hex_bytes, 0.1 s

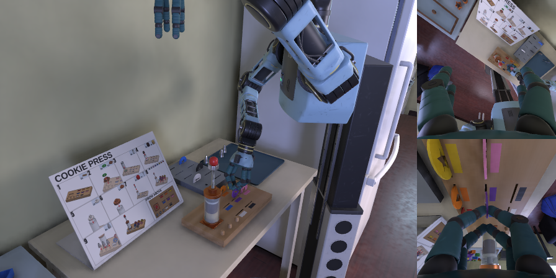R 115 655 1023, -24 92 -32, 80 0 -60, 0, tips 19 -5 131, 19 7 131, -19 5 130, -19 -5 130. L -86 76 785, 0 100 0, 2 0 100, 112, tips 19 66 131, 19 -66 131, -19 -66 131, -19 66 131. Base. Camera 745, 1 41 91, 100 -2 0

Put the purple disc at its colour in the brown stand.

81480082A800800800FE9800800800800800800800800800800800800800800800800800800000800800800800800800800800800800800800800800800
